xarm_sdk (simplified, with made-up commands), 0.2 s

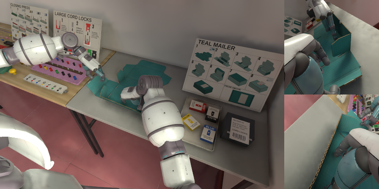R 598 -102 821, 18 -1 -98, 5 100 -1, 68, tips 20 -2 155, 19 118 156, 8 55 82. L 657 165 864, 0 -9 -100, 4 99 -9, 35, tips 24 -20 139, 23 -97 141, 8 -55 93. Base. Camera 109 -414 1548, 59 30 -74, 42 -90 -3
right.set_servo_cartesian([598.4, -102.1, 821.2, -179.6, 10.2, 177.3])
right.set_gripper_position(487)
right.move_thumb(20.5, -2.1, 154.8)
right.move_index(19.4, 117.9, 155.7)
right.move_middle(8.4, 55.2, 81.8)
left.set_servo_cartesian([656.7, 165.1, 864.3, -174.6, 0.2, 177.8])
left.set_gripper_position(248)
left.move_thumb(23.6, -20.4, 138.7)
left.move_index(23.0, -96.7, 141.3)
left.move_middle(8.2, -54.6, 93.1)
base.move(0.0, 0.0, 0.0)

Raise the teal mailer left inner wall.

right.set_servo_cartesian([599.1, -103.2, 806.4, -176.8, 9.6, 177.5])
right.set_gripper_position(494)
right.move_thumb(21.4, -2.8, 154.3)
right.move_index(21.5, 118.2, 155.9)
right.move_middle(8.4, 55.2, 82.0)
left.set_servo_cartesian([656.9, 152.1, 863.3, -173.8, -0.2, 177.6])
left.set_gripper_position(136)
left.move_thumb(22.4, -25.9, 137.3)
left.move_index(22.9, -96.6, 141.4)
left.move_middle(8.0, -54.1, 93.4)
base.move(0.0, 0.1, 0.0)
